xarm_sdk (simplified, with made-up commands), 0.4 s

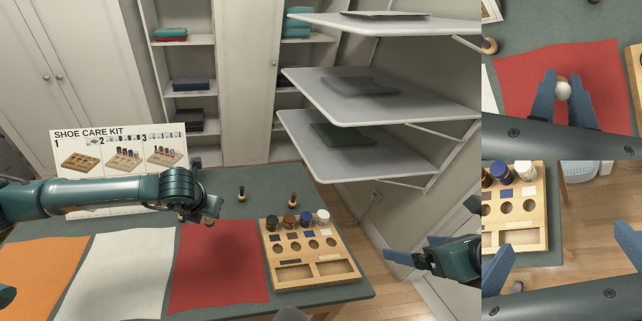R 422 -294 1015, 55 27 -79, 45 -90 0, 110. L 453 179 977, 47 -4 -88, -8 -100 1, 14. Base. Head 12 38. Camera 114 18 1437, 77 16 -62, 21 -98 0
right.set_servo_cartesian([422.1, -293.5, 1014.7, 180.0, -37.9, 26.5])
right.set_gripper_position(850)
left.set_servo_cartesian([453.0, 179.3, 977.0, 179.6, -27.9, -4.4])
left.set_gripper_position(111)
base.move(0.0, 0.0, 0.0)
head.move(12.0, 38.0)

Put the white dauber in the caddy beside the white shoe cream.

right.set_servo_cartesian([422.0, -293.6, 1014.8, 180.0, -37.9, 26.5])
left.set_servo_cartesian([465.2, 85.5, 974.1, 179.8, -27.8, -13.4])
left.set_gripper_position(73)
base.move(0.2, 0.1, 0.0)
